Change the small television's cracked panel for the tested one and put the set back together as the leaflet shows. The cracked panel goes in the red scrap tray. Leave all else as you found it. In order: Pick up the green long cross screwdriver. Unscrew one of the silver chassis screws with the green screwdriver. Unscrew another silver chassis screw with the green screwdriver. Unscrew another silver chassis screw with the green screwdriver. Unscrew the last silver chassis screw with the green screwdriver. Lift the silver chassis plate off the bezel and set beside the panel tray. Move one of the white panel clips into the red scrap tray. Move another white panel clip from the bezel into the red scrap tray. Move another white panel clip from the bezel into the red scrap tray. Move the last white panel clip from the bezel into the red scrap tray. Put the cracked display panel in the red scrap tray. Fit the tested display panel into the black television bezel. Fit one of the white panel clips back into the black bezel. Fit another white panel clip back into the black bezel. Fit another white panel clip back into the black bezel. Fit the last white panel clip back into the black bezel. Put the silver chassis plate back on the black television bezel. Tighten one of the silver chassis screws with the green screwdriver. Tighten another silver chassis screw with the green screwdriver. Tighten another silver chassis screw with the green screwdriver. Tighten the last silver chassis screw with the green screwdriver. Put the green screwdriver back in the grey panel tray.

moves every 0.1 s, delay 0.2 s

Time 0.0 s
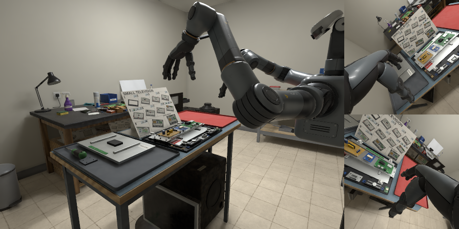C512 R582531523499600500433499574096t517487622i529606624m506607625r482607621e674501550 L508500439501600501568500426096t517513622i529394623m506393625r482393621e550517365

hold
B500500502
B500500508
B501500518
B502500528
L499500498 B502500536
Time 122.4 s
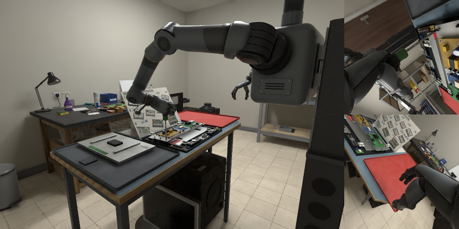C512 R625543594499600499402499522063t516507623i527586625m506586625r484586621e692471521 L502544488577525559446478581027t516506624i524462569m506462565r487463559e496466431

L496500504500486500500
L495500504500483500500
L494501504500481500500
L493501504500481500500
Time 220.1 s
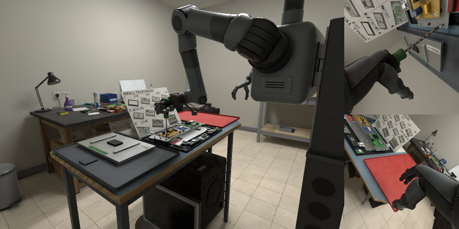C512 R625543594499600499402499522063t516507623i527586625m506586625r484586621e692470521 L478542466436519426571480433029t517506624i524460568m506461565r487461560e512447444

L495500506500519500500e480506477
L495501506500519500500e480507476
L496501506500519500500e481507475
L496501507500519500500e482507473
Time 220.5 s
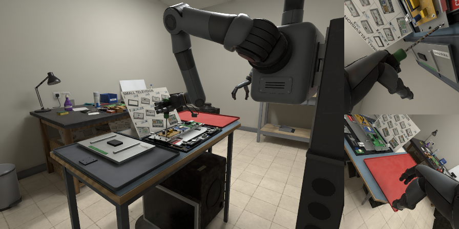C512 R625543594499600499402499522063t516507623i527586625m506586625r484586621e692470521 L475542470417519447549479415029t517506624i524460568m506461565r487461560e504448436

L496501507500519500500e483507471
L497501507500519500500e485508470
L498501508500519500500e486508469
L498500507500519500500e487508467
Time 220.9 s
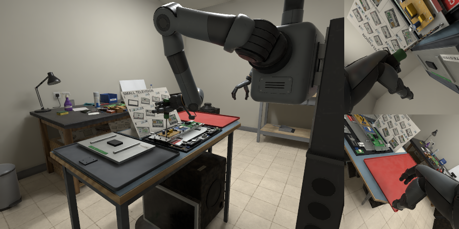C512 R625543594499600499402499522063t516507623i527586625m506586625r484586621e692470521 L473542474406519473523479405029t517506624i524460568m506461565r487461560e497451425

L498500506500518500500e489507467
L498500503500511500500e494505479
hold
hold
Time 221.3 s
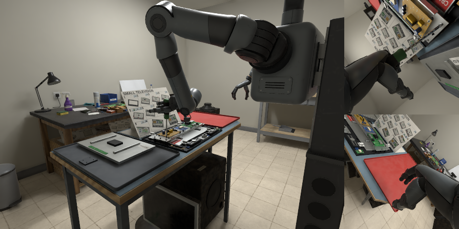C512 R625543594499600499402499522063t516507623i527586625m506586625r484586621e692470521 L473542478402519499497479402029t517506624i524460568m506461565r487461560e491455411

hold
hold
hold
L499499499
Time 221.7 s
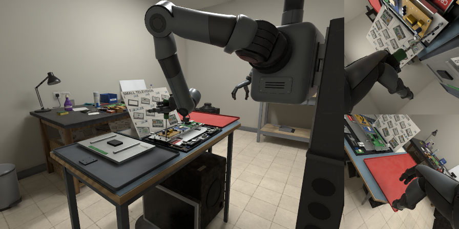C512 R625543595499600499402499522063t516507623i527586625m506586625r484586621e692470521 L473542479402519500496479402029t517506624i524460568m506461565r487461560e491455409

L499499500
hold
hold
hold
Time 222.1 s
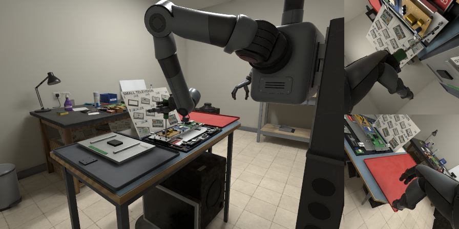C512 R625543594499600499402499522063t516507623i527586625m506586625r484586621e692470521 L472542478402519500496479402029t517506624i524460568m506461565r487461560e491455409

hold
L500500503500508500500e497504484
L500500507501516500500e494507469
L501499507501519499500e495508464
L502498507500520500500e496508463
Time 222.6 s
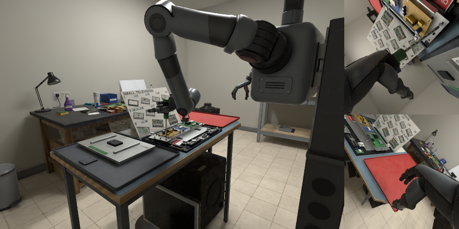C512 R625543595499600499402499522063t516507623i527586625m506586625r484586621e692471521 L472542480402519504492479403029t517506624i524460568m506461565r487461560e490456407

L503498507500520500500e498509464
L503499507500520500500e501509466
L504499508500520500500e502510469
L504499508500520499500e502510472
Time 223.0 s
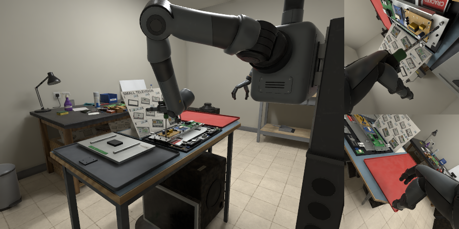C512 R625543594499600499402499522063t516507623i527586625m506586625r484586621e692470521 L473541484407519532465480409029t517506624i524460568m506461565r487461560e489460392

L504499507500520499500e503509477
L504501505500520500500e503505485
L504501505500520500500
L505500506499519500500
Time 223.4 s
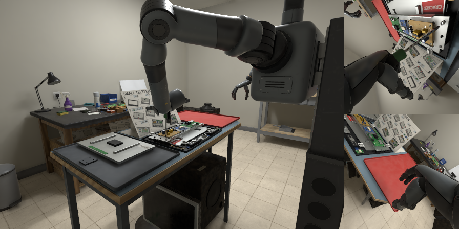C512 R625543594499600499402499522063t516507623i527586625m506586625r484586621e692470521 L476541489420519557440480423029t517506624i524460568m506461565r487461560e489464380

L505501506499519500500
L506501505499519500500
L507500504499519499500e499488516
L508499504499519499500e499492514
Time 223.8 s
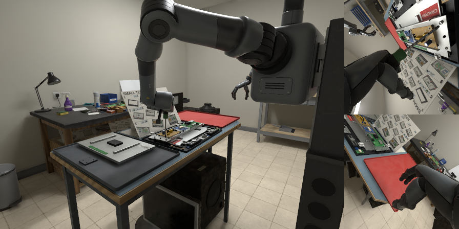C512 R625543594499600499402499522063t516507623i527586625m506586625r484586621e692471521 L479542492440518578420480443029t517506624i524460568m506461565r487461560e490462381

L508500503499519500500e499495514
L507500502499519500500e499495517
L508499501499519500500
L509500501499519500500
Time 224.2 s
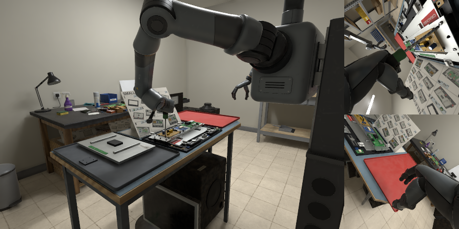C512 R625543594499600499402499522063t516507623i527586625m506586625r484586621e692470521 L483542494465519592407480468029t517506624i524460568m506461565r487461560e489459387

L509500501500519500500
L508499501500519500500
L508499500500519500500
L508500499500519500500
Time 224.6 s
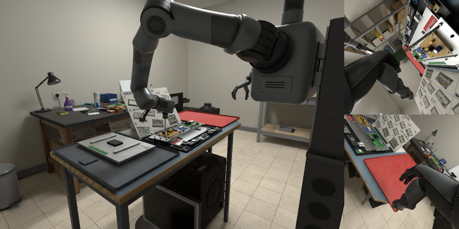C512 R625543594499600499402499522063t516507623i527586625m506586625r484586621e692470521 L488542495492519598402479496029t517506624i524460568m506461565r487461560e489457396

L508500499500518500500
L508500498500518500500
L508500497500519500500
L507500496500519500500
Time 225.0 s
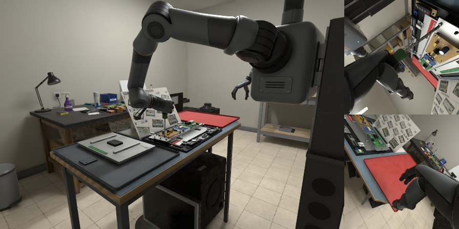C512 R625543594499600499402499522063t516507623i527586625m506586625r484586621e692470521 L492542494521519596405480524029t517506624i524460568m506461565r487461560e489459405

L507501496499519500500
L507502496499519500500
L507501496500519500500
L507500495501518500500e507508524
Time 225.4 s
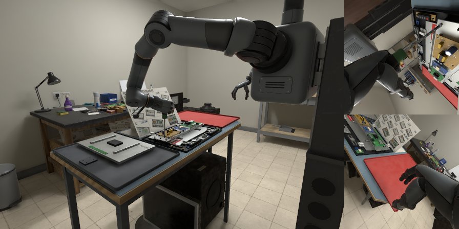C512 R625543594499600499402499522063t516507623i527586625m506586625r484586621e692470521 L497542492547519586416480551029t517506624i524460568m506461565r487461560e490463414

L506500495500517500500e509505526
L505499496500516500500e510505525
L504498496500513500500e508504520
L503499497500509500500e506503513
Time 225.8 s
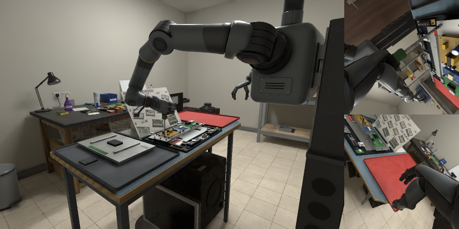C512 R625543594499600499402499522063t516507623i527586625m506586625r484586621e692470521 L500542490569519570433480572029t517506624i524460568m506461565r487461560e493466424

L501498499e504499507
Le501500503
hold
hold
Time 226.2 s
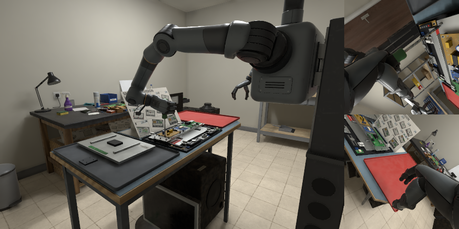C512 R625543594499600499402499522063t516507623i527586625m506586625r484586621e692470521 L502542488578519559444480580029t517506624i524460568m506461565r487461560e495468430

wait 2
L501500500
hold
L501500500
hold
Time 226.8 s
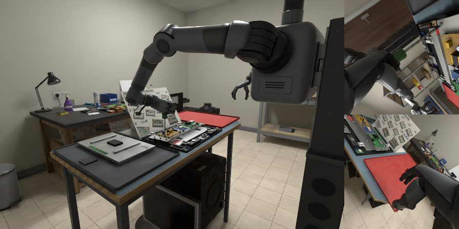C512 R625543594499600499402499522063t516507623i527586625m506586625r484586621e692470521 L502542488578519560444480580029t517506624i524460568m506461565r487461560e495468430

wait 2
L500500499499500499500
hold
L500501500499500498500
L500501500
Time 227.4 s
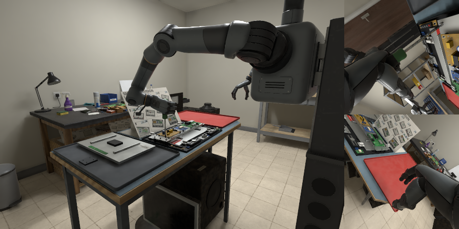C512 R625543594499600499402499522063t516507623i527586625m506586625r484586621e692470521 L502542488578519560443481580029t517506624i524460568m506461565r487461560e495468430

L500502499
L500502500
L501503500
L501503500
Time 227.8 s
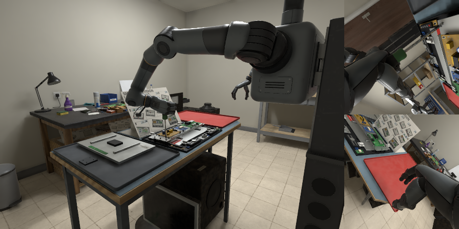C512 R625543594499600499402499522063t516507623i527586625m506586625r484586621e692470521 L502543488578518559443482580029t517506624i524460568m506461565r487461560e495469431

L500503500
L500503500
L500503500499499500500
L498503501499495500500
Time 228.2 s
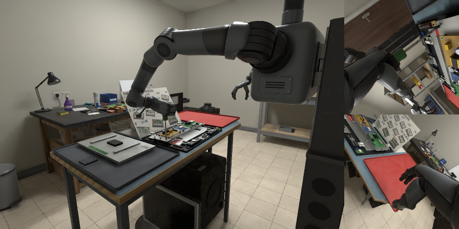C512 R625543594499600499402499522063t516507623i527586625m506586625r484586621e692470521 L503544488578518559443482580029t517506624i524460568m506461565r487461560e496470431

L496502502500491499500
L495502504501487499500
L494502504501483499500
L493503504501481499500
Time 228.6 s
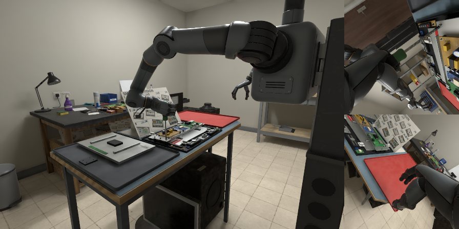C512 R625543594499600499402499522063t516507623i527586625m506586625r484586621e692470521 L502544489573518566436483575029t516506624i524460568m506461565r487461559e495470430

L493503504501480500500
L493503504500480500500
L493503503501481499500
L492502502501481499500
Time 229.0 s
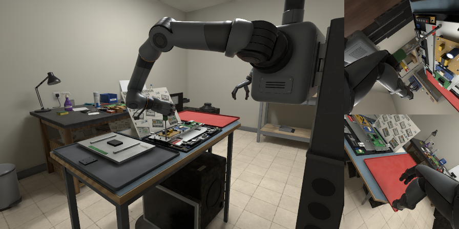C512 R625543594499600499402499522063t516507623i527586625m506586625r484586621e692470521 L498544492551519584418482554029t516506624i524460568m506461565r487461559e492464422

L491502501501481499500
L491502501501481499500
L491502501501481499500
L491502501501481499500e497498475
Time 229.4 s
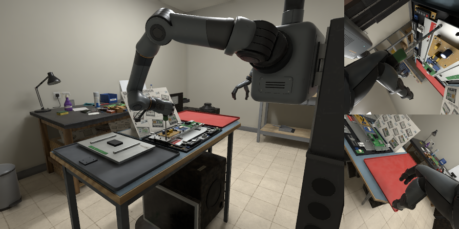C512 R625543594499600499402499522063t516507623i527586625m506586625r484586621e692470521 L494544494526519595406482529029t516506624i524460568m506461565r487461559e490460414

L491502500501480500500e496501470
L491502499501480500500e497501471
L491502499500481500500e498502474
L491502499500481500500e498506471
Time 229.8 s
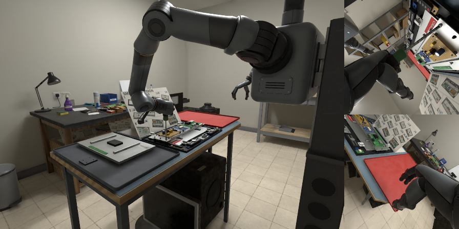C512 R625543594499600499402499522063t516507623i527586625m506586625r484586621e692470521 L489544495497518598402482500029t517506624i524460568m506461565r487461559e489458403

L491501498501481500500e499509471
L491501496501481500500
L492502496501481500500
L492502496501481500500
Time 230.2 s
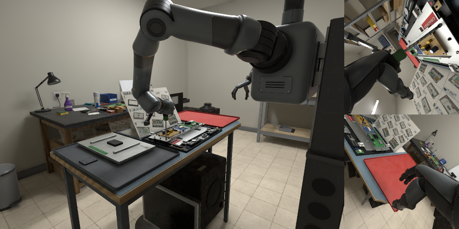C512 R625543594499600499402499522063t516507623i527586625m506586625r484586621e692470521 L484544494470518594405483473029t517506624i524460568m506461565r487461559e489459392

L492502495501481500500
L493501495501481500500
L493501495500480501500
L493501495501481501500
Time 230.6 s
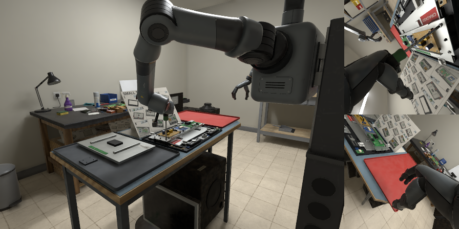C512 R625543594499600499402499522063t516507623i527586625m506586625r484586621e692470521 L480544492445518581417483447029t516506623i524460568m506461565r487461559e489464382

L494501494501481500500
L495501493501481500500e500512498
L495501493500482501500e499507504
L497501496500488501500
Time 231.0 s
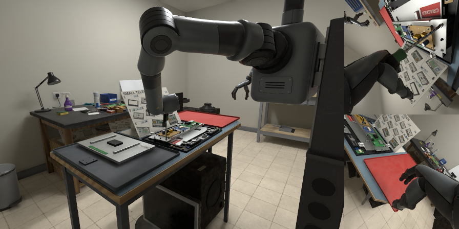C512 R625543594499600499402499522063t516507623i527586625m506586625r484586621e692470521 L476544489424519562435483426029t516506623i524460568m506461565r487460559e490472376

L499501498
hold
hold
L498501496500492501500
